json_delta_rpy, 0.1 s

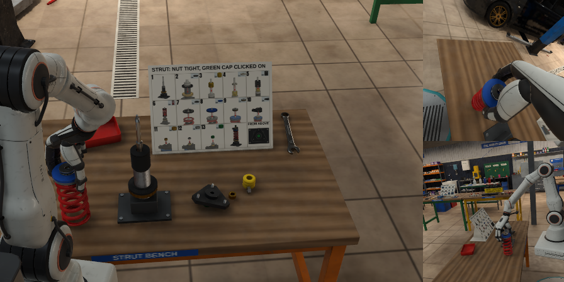R 447 99 862, -18 -7 -98, 54 83 -15, 70, tips 21 21 176, 35 111 178, 9 113 178, -14 61 80, -31 59 72. Base. Camera -550 -407 1861, 77 9 -63, 13 -99 2

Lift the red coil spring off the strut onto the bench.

{"arm": {"position": {"x": -0.4, "y": 0.1, "z": -9.2}, "grip": 0.40, "thumb": {"thumb_x": -1.1, "thumb_y": -7.4, "thumb_z": 1.9}, "index": {"index_x": -0.2, "index_y": 4.5, "index_z": 0.3}, "middle": {"middle_x": 0.4, "middle_y": 4.3, "middle_z": 1.1}}}
